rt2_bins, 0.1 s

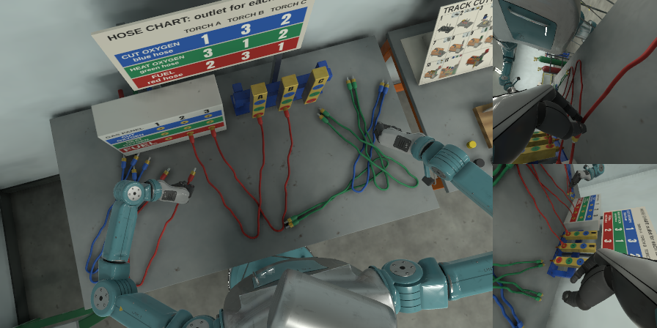R 448 -391 253, 57 -30 -77, 46 89 0, 10, tips 15 29 124, 15 65 125, 7 44 74. L 466 226 80, 41 -34 -85, 61 79 -3, 0, tips 16 -36 125, 18 -53 126, 6 -45 62. Base. Camera 264 86 1274, 18 -5 -98, -26 -96 0

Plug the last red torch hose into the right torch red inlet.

0 128 128 128 128 128 128 228 128 128 128 128 128 128 128 128 128 128 128 128 128 128 128 254 128 128 128 128 128 128 128 128 128 128 127 128
